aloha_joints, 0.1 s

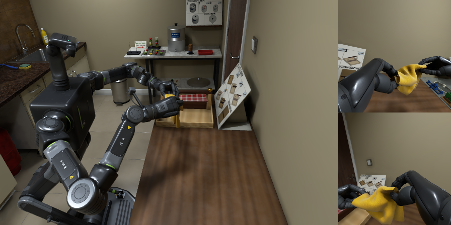R joints 73 51 -52 123 41 -47 88, 521 -74 329, 37 76 -53, 87 -8 49, 0, tips 16 42 123, 23 57 125, 6 56 125, -10 43 56, -22 41 51. L joints 84 54 -72 124 35 -36 112, 504 38 292, 23 -86 -46, -94 -8 -33, 0, tips 16 -41 123, 23 -55 125, 6 -55 125, -10 -43 56, -22 -42 51. Torso joints 252. Base. Camera 519 -928 833, -3 84 -54, 100 0 -4
[1.467, 0.935, -1.264, 2.164, 0.603, -0.624, 1.948, 0.00, 0.016, -0.041, 0.123, 0.023, -0.055, 0.125, 0.006, -0.055, 0.125, -0.010, -0.043, 0.056, -0.022, -0.042, 0.051, 1.282, 0.893, -0.900, 2.153, 0.719, -0.813, 1.540, 0.00, 0.016, 0.042, 0.123, 0.023, 0.057, 0.125, 0.006, 0.056, 0.125, -0.010, 0.043, 0.056, -0.022, 0.041, 0.051, 0.252, 0.000, 0.000, 0.000]

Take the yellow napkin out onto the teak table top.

[1.603, 0.944, -1.339, 2.185, 0.636, -0.691, 1.864, 0.00, 0.016, -0.049, 0.120, 0.022, -0.050, 0.123, 0.006, -0.050, 0.123, -0.011, -0.043, 0.055, -0.021, -0.041, 0.052, 1.281, 0.934, -0.928, 2.136, 0.795, -0.710, 1.475, 0.00, 0.017, 0.050, 0.120, 0.023, 0.053, 0.123, 0.006, 0.052, 0.122, -0.011, 0.042, 0.056, -0.021, 0.041, 0.051, 0.251, 0.000, 0.000, 0.000]
